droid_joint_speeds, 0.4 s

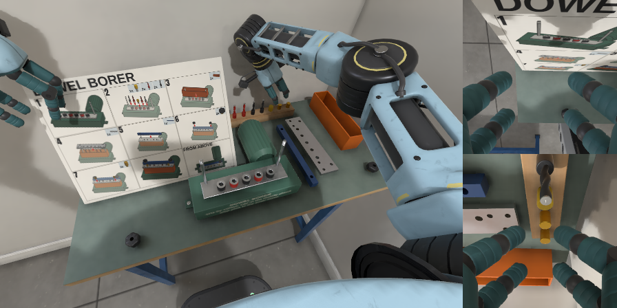R joints 99 23 -110 48 -99 96 -155, 618 -335 898, -2 -50 -87, 100 -3 -1, 22, tips 19 -19 131, 19 19 131, -19 19 131, -19 -19 131. L joints 116 44 -94 82 -73 106 -50, 509 240 1055, 0 0 -100, 0 -100 0, 45, tips 19 30 131, 19 -30 131, -19 -30 131, -19 30 131. Torso joints 602. Base. Head -17 52. Camera 126 -22 1295, 59 -18 -79, -29 -96 0

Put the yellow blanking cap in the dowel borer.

[0.00, -0.01, 0.00, -0.01, 0.00, 0.00, -0.02, 0.80, 0.000, 0.000, 0.000, 0.000, 0.000, 0.000, 0.000, 0.000, 0.000, 0.000, 0.000, 0.000, 0.00, 0.00, 0.00, 0.00, 0.00, 0.00, 0.00, 0.60, 0.000, 0.000, 0.000, 0.000, 0.000, 0.000, 0.000, 0.000, 0.000, 0.000, 0.000, 0.000, 0.000, 0.000, 0.000, 0.000, 0.00, 0.00]
